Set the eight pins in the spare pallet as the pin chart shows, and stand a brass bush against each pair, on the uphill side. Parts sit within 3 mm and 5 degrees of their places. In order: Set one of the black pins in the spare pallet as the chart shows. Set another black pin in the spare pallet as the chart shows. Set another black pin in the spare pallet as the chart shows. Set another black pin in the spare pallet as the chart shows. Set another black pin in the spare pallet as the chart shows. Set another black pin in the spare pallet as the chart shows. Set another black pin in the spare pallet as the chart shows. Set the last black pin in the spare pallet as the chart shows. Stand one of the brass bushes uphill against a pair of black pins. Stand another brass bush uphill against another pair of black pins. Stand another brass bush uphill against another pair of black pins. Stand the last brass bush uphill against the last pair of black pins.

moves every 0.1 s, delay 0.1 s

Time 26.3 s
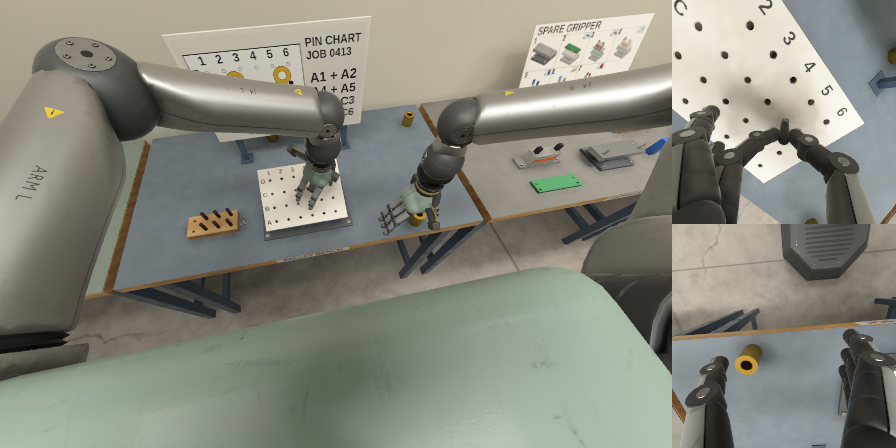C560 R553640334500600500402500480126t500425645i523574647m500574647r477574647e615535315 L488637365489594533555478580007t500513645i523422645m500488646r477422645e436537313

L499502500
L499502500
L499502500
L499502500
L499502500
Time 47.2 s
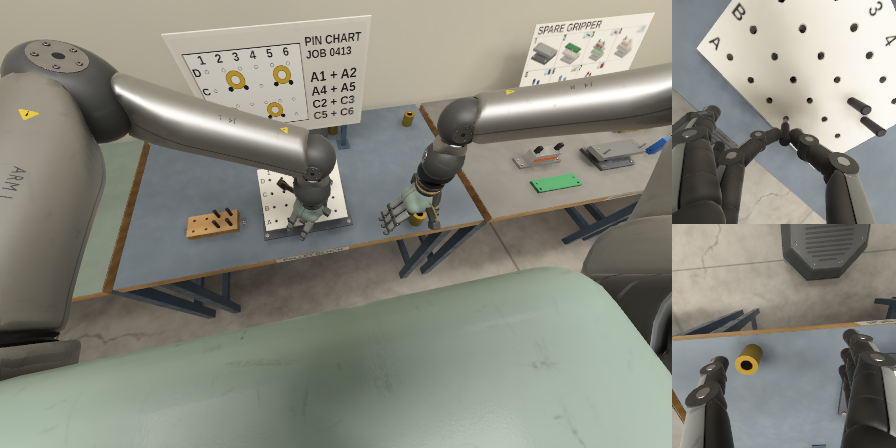C560 R553640334500600500402500480126t500425645i523574647m500574647r477574647e615534315 L483643342489594533555478580007t500514645i523422645m500490647r477422645e429537312

L499503500
L499502499
L499501499
L499501500
L499502500
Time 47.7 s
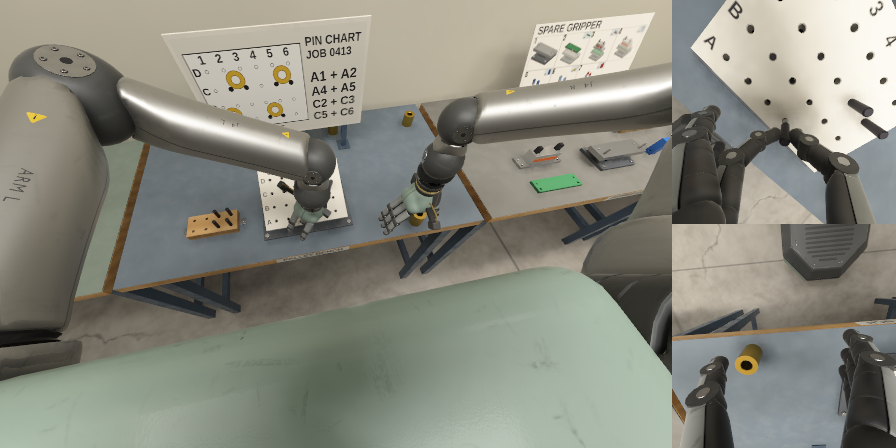C560 R553640334500600500402500480126t500425645i523574647m500574647r477574647e615534315 L483644343489593536555476580007t500514645i523422645m500490647r477422645e429538313

L499502500
L499502500
L499502500
L499502500
L499502500
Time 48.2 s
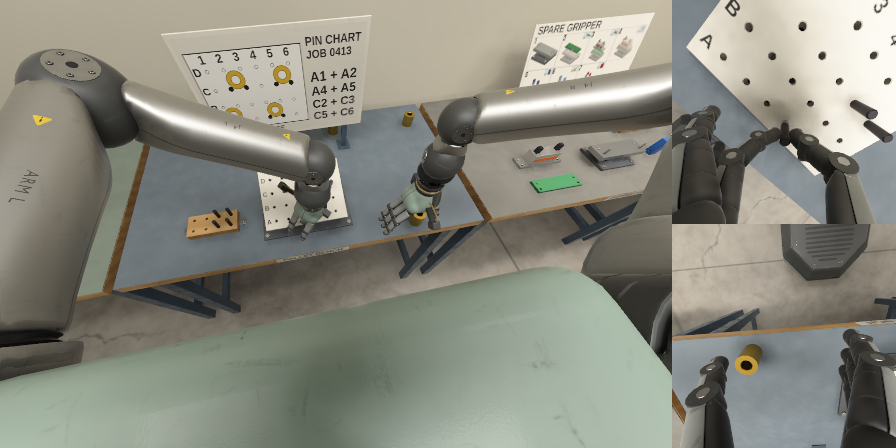C560 R553640334500600500402500480126t500425645i523574647m500574647r477574647e615534315 L483646343489593535556476580007t500514645i523422645m500490647r477422645e430539313

L499502500
L499501500
L499501500
L499502500
L499502500
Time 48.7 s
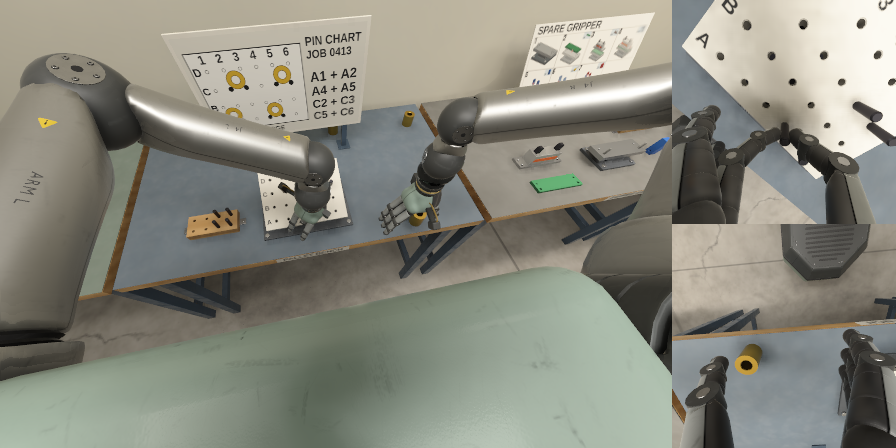C560 R553640334500600500402500480126t500425645i523574647m500574647r477574647e615534315 L482647344489593535556476580007t500514645i523422645m500490647r477422645e430540313

L499501500
hold
L499500499m500513494
Lm500512495
hold
